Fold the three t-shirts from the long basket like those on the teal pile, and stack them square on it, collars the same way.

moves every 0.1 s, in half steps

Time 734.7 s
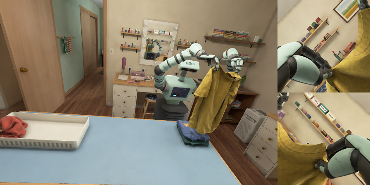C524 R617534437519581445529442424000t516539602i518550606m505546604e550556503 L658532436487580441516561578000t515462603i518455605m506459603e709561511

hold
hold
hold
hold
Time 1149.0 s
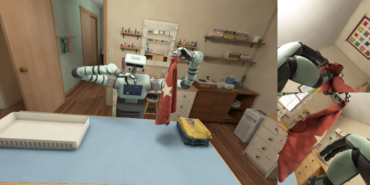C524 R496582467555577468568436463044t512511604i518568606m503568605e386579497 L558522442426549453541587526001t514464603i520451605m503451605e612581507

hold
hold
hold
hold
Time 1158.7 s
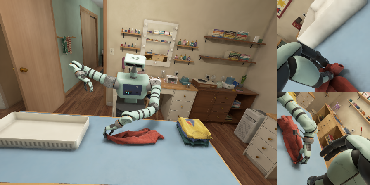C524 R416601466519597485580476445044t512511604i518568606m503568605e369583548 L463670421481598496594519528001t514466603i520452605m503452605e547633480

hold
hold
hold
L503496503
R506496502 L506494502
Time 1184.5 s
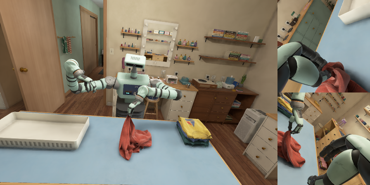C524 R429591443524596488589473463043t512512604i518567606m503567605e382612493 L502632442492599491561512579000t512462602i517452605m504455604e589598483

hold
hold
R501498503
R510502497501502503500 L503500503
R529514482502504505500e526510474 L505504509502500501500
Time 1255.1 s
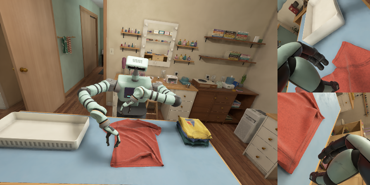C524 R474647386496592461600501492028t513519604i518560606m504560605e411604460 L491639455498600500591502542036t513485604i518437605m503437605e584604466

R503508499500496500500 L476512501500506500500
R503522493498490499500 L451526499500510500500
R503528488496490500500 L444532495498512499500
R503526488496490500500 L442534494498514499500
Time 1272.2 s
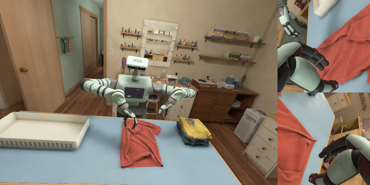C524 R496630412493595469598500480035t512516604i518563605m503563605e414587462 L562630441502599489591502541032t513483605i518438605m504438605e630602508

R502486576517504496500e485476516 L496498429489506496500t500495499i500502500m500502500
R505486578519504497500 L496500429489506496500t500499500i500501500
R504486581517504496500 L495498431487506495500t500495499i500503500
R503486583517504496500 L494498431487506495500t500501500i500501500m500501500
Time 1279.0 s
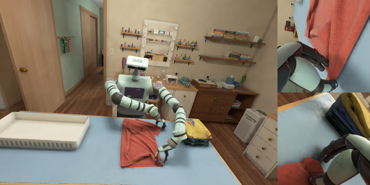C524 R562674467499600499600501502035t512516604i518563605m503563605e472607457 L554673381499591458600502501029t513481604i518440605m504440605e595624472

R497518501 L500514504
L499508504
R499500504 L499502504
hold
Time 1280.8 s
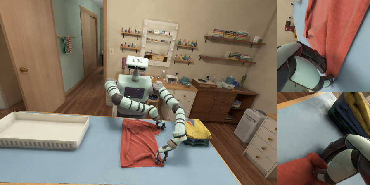C524 R562676467499600498600501502009t514531602i518551603m503555604e473609458 L555674381498591458600502501009t514468602i517447604m504446604e595625472

Rt501512496i500492498m500495499 Lt499503502i501502501m500502501
Rm500496499 Lt499505502i501498501m500500501
Rt500506499i499495499m500497500 Lt500497500i500503500m500502500
Rt500505499 Lt501487496i500507498m500505498
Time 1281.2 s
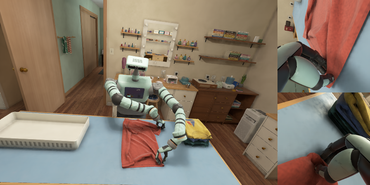C524 R562676467499600498600501502002t514535601i517549603m503550603e473609458 L555674381498591458600502501006t513467603i517450604m504448605e595625472

Rt500507498i499493498m500497500 Lt502485495i500508498m500506498
Rt501509497i500492497m500496499 Li500507497m500505498
Lt501490496i500508498m500504499
Rt501509497i500491498 Lt501490495i500508497m500503499
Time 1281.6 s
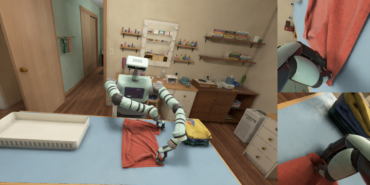C524 R562676467499600498600501502000t514535602i518549604m503548603e473609458 L555674381499591458600502501000t513463602i518452604m504454603e595625472

R497498501i500491497
Rt501510497i499490497m500497500 Lt501489496i499509497m500502500
Rt501511496 Lt502490496
Ri499490496m500496499
Rt501512495i500489496 Lt502489496i500510497m500502500
hold
Lt502488495i500510496
Ri499489496 Li499511496m500502499
Rm501497499
Lt503488495
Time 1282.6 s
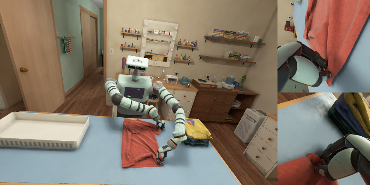C524 R562675467499600498600501502000t514535602i518548605m503546604e472609458 L555674381499591458600502501000t512462602i517452605m504457603e595625472

R491486501501500498500m500496499 L495494502501500498500i500511496
R481464499500500496500i499489496 L488482502498498495500
R470452499500500494500t501513495 L482474501497496492500
R465450501501500492500i499488496 L481472503497496492500
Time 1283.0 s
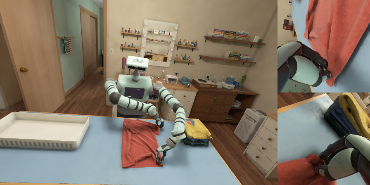C524 R559670466502600499600498502000t514535603i518548605m503545604e467605456 L553672381502590457600499502000t512462602i518452605m504457603e596623472

R461452501501500492500i499488495 L480472503497498492500t503488495
R457458500500500494500t501514494m501496498 L476476501497498492500
R466470499500500496500i499487495 L480480501498498495500
R483486500501500498500 L490490503499500497500t503487494i499512495
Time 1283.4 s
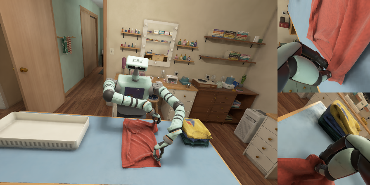C524 R551661466508600498600492502000t514535603i518547605m504545604e457600454 L549667381508589455600493504000t512461602i518452605m504457603e595619471

hold
hold
hold
hold
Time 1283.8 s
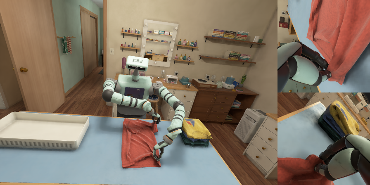C524 R551661466508600499600492502000t514535603i518547605m504545604e456600454 L549667381508589455600493504000t512461602i517452605m503457603e595619471

hold
hold
hold
R476484501501500496500 L487490501500498496500
R453472498500500494500 L476482501497498492500
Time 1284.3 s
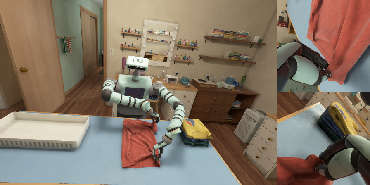C524 R548659465510600499600490502000t514535603i518547605m504545604e454600453 L547666380510589455600491505000t512461602i517452605m503457603e594618471

R443470496501500492500 L470480501497498492500
R443476496501500492500 L471486501497496492500
R445482497500500494500e438494503 L471488501497496492500e480484490
R445486497500500494500 L471490501497498492500
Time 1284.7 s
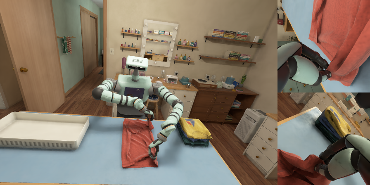C524 R536654464516599499599484502000t514535603i518547605m504545604e439598453 L541663380516587453599485507000t512461602i517452605m503457603e591614469

R443492496500500494500 L471492501495498491500
R442496498502498494500 L470496501495498491500
R442502498502498494500 L471498501497498492500
R444508499501500492500 L471500501497498492500
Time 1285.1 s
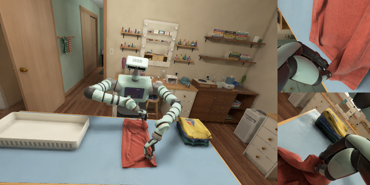C524 R523655463521598500598479502000t514535603i518547605m504545604e424599455 L535663380523584451597479509000t512461602i517452605m504457603e587612467

R449514499501500492500 L473502502497498492500
R451518499502500494500 L475506503497498492500
R453522498500500494500 L476508501497498492500
R458526498500500494500 L478510500497498492500
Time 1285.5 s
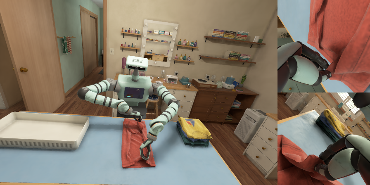C524 R512660462527596500596473502000t514535603i518547606m504545604e411604460 L530665379528581449596474511000t512461602i517452605m503457603e582612465

R460530499500500494500 L480510501495498491500
R463532500500500494500 L484512502495500491500
R470532501502500494500 L486514503497500492500
R476532501502500494500 L488512504496498494500
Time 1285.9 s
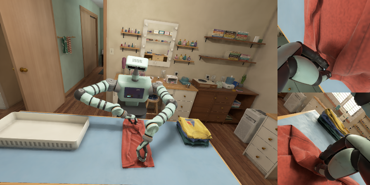C524 R505667461532595502595468502000t514535603i518547606m504545604e403610465 L526668379534578447594468513000t512461602i517452605m504457603e577612464

R486520503 L492506503e484500496
hold
hold
hold
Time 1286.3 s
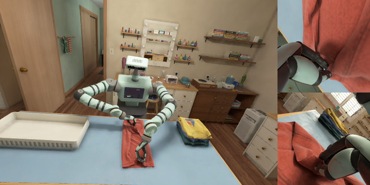C524 R503669461533594502594467502000t514535603i518547606m504545604e401612466 L526669379535577446594468514000t512461602i517452605m503457603e576612464

hold
L503498503
R505498504
L503498503
R505496504498500499500
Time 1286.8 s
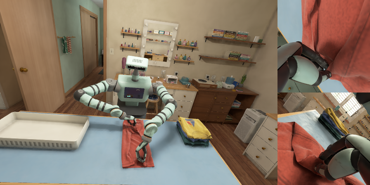C524 R504669462533594502594467502000t514535603i518547606m504545604e401612466 L526669379534577446594468514000t512461602i517452605m503457603e577612464

hold
hold
R500498504
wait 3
R492500503 L497498503
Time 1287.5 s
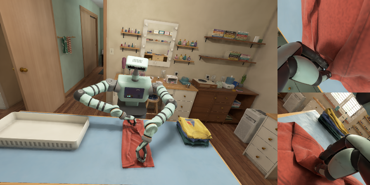C524 R504669462533594501594467502000t514535603i518547606m504545604e401612466 L526669379535577446594468514000t512461602i517452605m504457603e577612464

R484500502 L494498504
R490500503
R499498504
hold
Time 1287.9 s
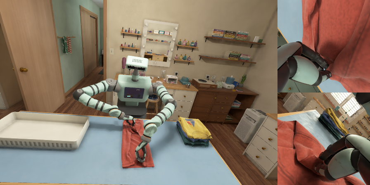C524 R501670461533594501594467502000t514535603i518547606m504545604e399612467 L525669379535577446594468514000t512461602i517452605m503457603e576612464

hold
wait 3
R499498504t501514494 L497498503t503488495
R494498504t500508497i499492496m500499499 L492498503t502495498i500508498m500499501
R490496503t499496501i500502499m500506501 L490496503t501508501i500498500m500491502
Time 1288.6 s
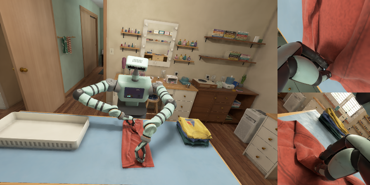C524 R501670461533594501594467502000t514535603i518547605m504545604e398612468 L524670379534577446594468514000t512462602i517452605m503457603e575612464

R490496503t499494501i500503500m500505501 L492496503t501509502i500499500m500493502
R492496503t499487501i500509500m500510501 L492496503t501515502i500492500m500489502
R495498502t499493501i500504500m500503500 L493496501t500508501i500496500m500497500
R493498501t500492500i500507500m500507500 L493496501t500509500i500493500m500493500
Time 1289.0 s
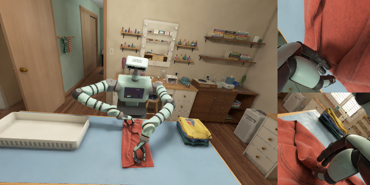C524 R498669461533594501594467502016t513525604i517554605m504554605e396612469 L522669379535577446594468514015t513474604i517447605m503447605e573612463

R490496503t500497500i500502500m500502500 L492496503t500502500i500498500m500498500
R490494503t500493500i500507500m500508500 L492494503t500506500i500494500m500493500
R490492503t500497500i500502500m500503500 L490492503t500503500i500498500m500497500
R488492504t500493500i500507500m500507500 L490490503t500508500i500493500m500493500
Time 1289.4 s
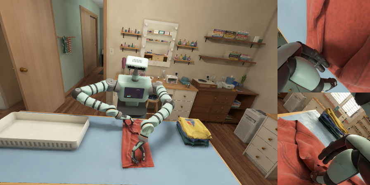C524 R496669461533594501594467502027t513520604i517559605m504560605e394612471 L520669379535577446594468514025t512479604i517442605m503442605e572612463

R488490502t500494500i500506500m500505500 L490488503t500507500i500493500m500493500
R495480502501502503500e499480502 L494478504501498503500
R499468502501504507500m500502500 L499468504503496508500
R501462503500504511500 L501464507504496510500
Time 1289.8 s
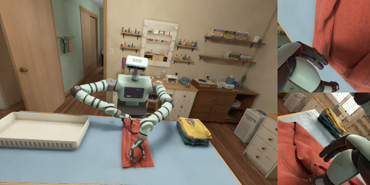C524 R494665461531595501595469500038t512514604i518565605m504564605e393607472 L518665379533579448594470515038t512486604i517435605m503435605e571610463

R501462503500504511500 L503466508504496510500
R501462503501504509500 L502464505503496510500
R501462503501504509500 L501464507503496510500
R501462503501504509500 L501464507504498510500
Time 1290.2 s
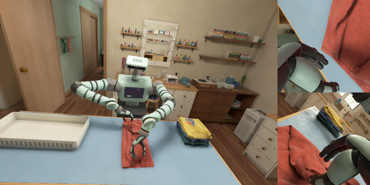C524 R493657461524597501597476497038t512514604i518565605m504565605e394599472 L518658380529582451596477517039t512486604i517435605m503435605e574607463

R500464504499504508500 L502466505503498510500
R501476503 L500478504502498505500
hold
R501498503 L501496503
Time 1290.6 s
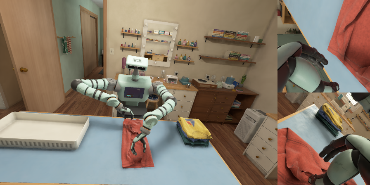C524 R493652461520598500598480496038t512514604i518565605m504565605e394595473 L519654380526585453597481517039t512486604i517435605m503435605e575606464

hold
hold
hold
R493478495501510507500 L516478524504490506500
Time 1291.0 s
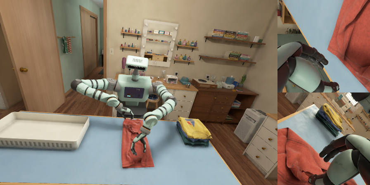C524 R492652461520598500598480494038t512514604i518565605m504565605e394595473 L519653381526585454596481518039t512486604i517435605m503435605e575606464

R483460489503520514500 L530458544508480512500t500501500
R483454489502522516500 L534450550512478513500e552458517
R483454489501520518500 L534450548512478513500
R480456485503520519500e506460511 L533450548514478512500
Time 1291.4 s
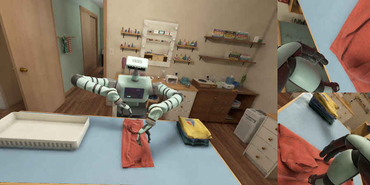C524 R488642458507600500597493478038t512514604i518565605m504565605e394587476 L527644391524590465594488533039t512487604i517435605m503435605e587597468

R478454485504522517500t500499500i500501500m500501500 L533448548514480512500i500499500
R477456487502522516500 L534452548512478513500
R479456487502520516500 L534450548512478513500
R480456485502520516500 L534450550514478512500
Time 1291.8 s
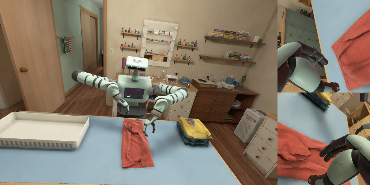C524 R482632455495600502592505462040t512513604i518566605m504566605e394579480 L535634402519595477588494547040t512487604i517434605m503435605e597589475

R481456484502522516500 L532452549514478512500t500501500m500499500
R486458481502522512500 L526454547513476510500
R492460477501522507500t500499500m500501500 L519456544513474505500
R495460474502522505500 L513456542513474505500
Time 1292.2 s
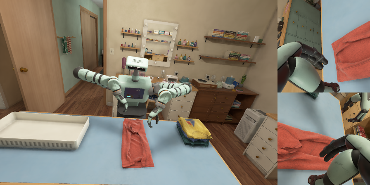C524 R480623450488599506584513447041t512513604i518566605m504566605e396573481 L541625412517598489578494563041t512487604i517434605m503434605e604582482

R495460474503522503500i500501500 L511456541513472505500i500499500
R495460476503522503500 L511456541514472503500
R495460476503522503500e517476500 L511456543512474503500t500501500m500499500e501462524
R495460476501522503500 L512456544511474504500
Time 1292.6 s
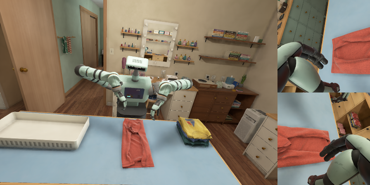C524 R479614444488599511573517434042t512512604i518567605m504567605e400569482 L544616422514599501563490577042t512488604i517433605m503433605e606574488

R495460476500522504500t500499500i500501500m500501500 L513456542513474505500i500499500
R493462475502522505500 L514456540514474503500
R493462474503522503500 L514456540512474503500
R492460473501522503500 L513456542511474504500
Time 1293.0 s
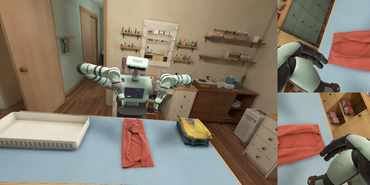C524 R478606438487598515560520423043t512512604i518567605m504567605e404564482 L547607432509599513547484587043t512488604i517433605m503433605e607568494

R492462477501520503500 L511460541511476504500
R496476490501512503500 L507474526508484501500
hold
R500498500
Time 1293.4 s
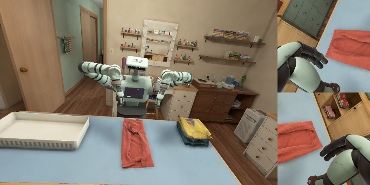C524 R477602436487598517554522419043t512512604i518567605m504567605e406562482 L549603437507598518538481590043t512488604i517433605m503433605e608564498

hold
hold
hold
R499496504
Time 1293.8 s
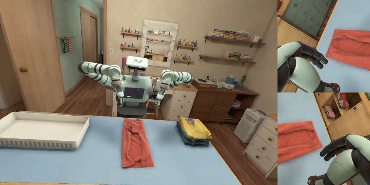C524 R477602436487598517554522419043t512512604i518567605m504567605e406562481 L549603437507598518538481590043t512488604i517433605m503433605e608564498

L499496502
hold
L499496502
hold
hold
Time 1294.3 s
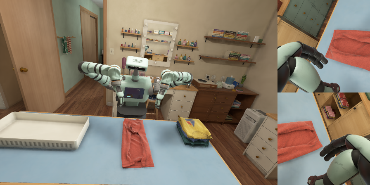C524 R477602436487598517554522419043t512512604i518567605m504567605e406562482 L549603437507598518538481590043t512488604i517433605m503433605e608564498

B496500500
B485500500
B470500500
R498490516 B457500500
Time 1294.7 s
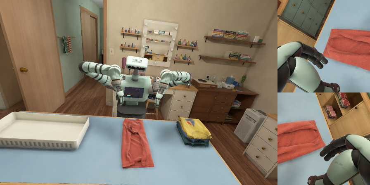C524 R476603444487598518554522419043t512512604i518567605m504567605e405562489 L548604445507598519538480590043t512488604i517433605m503433605e607564505

B450500500
B447500500
B451500500
B461500500
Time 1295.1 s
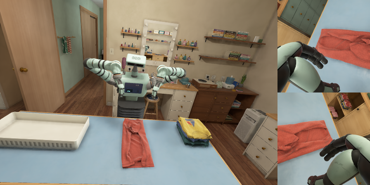C524 R474601469487598517554521419043t512512604i518567605m504567605e403562511 L546602470507598518538481590043t512488604i517433605m503433605e605564527

B474500500
B488500500
hold
hold
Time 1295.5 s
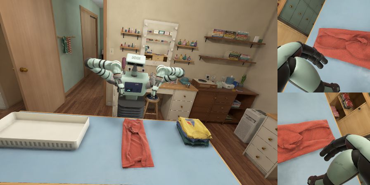C524 R474603471487598517554522419043t512512604i518567605m504567605e403562517 L546604472507598518538480590043t512488604i517433605m503433605e604565534

hold
hold
hold
hold
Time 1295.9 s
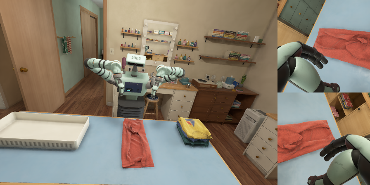C524 R474602473487598517554521419043t512512604i518567605m504567605e403562518 L545603474507598518538481590043t512488604i517433605m503433605e605564534

hold
hold
hold
R506524513496496499500t501499500 L491524511497504501500t501501500m500499500
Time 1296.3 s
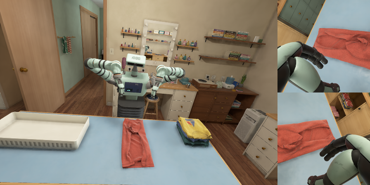C524 R474603472487598517554521419043t512512604i518567605m504567605e403562518 L545604473507598518539481590043t512488604i517433605m503433605e604564534

R513550522495492496500i500501500m500501500 L484552519494508504500i500499500
R515558521495492496500t500499500 L484560519492510503500
R516560519493492495500t500499500 L484560517494510504500t500501500m500499500
R515560521494490493500 L484560517494508504500
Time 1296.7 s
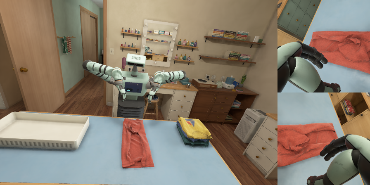C524 R477617476489599511560516422045t513511604i518568605m504568605e400566516 L541618476505599512546487588045t513489604i518432605m503432605e608569533

R515560521496490494500t500499500i500501500m500501500 L484560517492508503500t500501500i500499500
R517560522495492496500 L482560517494510504500t500501500
R517560522493492495500t500499500 L482558517494510504500t500501500m500499500
R517560522493492495500 L484558517494508504500
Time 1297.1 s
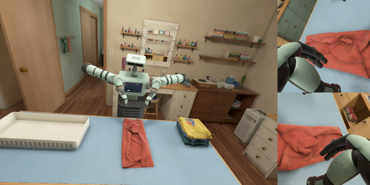C524 R481632480492599506566510425047t513510604i518569605m504569605e399572513 L537632479503600507552492585046t513490604i518431605m503431605e610575531

R516558519495492496500e506520481 L484560517494508504500
R515558517495492496500 L485560516494510504500
R516558515495492496500 L485558511495508502500
R514558512497492497500 L484560507497508503500
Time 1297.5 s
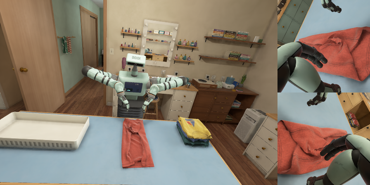C524 R485645483495600503571506429047t513510604i518569605m504569605e401577508 L534646481501600503558497582047t513490604i518431605m503431605e611581527

R513558510497492497500 L484560507497508503500e495534476
R513558510498492495500e510540474 L486560507497508503500
R513558510498492495500 L486558507497508503500
R514556512495492496500 L485556511495508502500
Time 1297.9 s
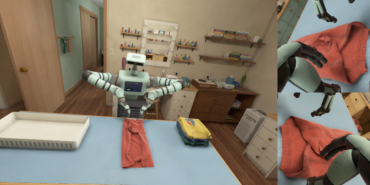C524 R488659485497600501575502434047t513509604i518569605m504569605e403585503 L530660482499600501563500578047t513490604i518431605m503431605e609588523

R513558512497492497500 L487558512497506503500
R507532503 L494532504497504503500
R502508501 L497508501
R499498504498500499500 L499496504500500500500
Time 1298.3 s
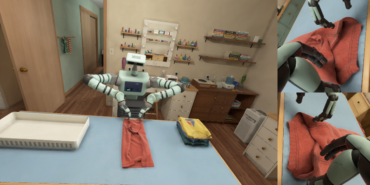C524 R489665485499600500577501436047t513509604i518569605m504569605e404592500 L528667483498600499565502576047t513490604i518431605m503431605e609595520

hold
hold
hold
hold
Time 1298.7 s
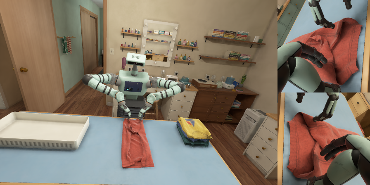C524 R489666485499600499577500436047t513509604i518569605m504569605e404592500 L528666483498600499565502576047t513490604i518431605m503431605e609595520

R500498500 L502498501
L502498501
hold
L499498502
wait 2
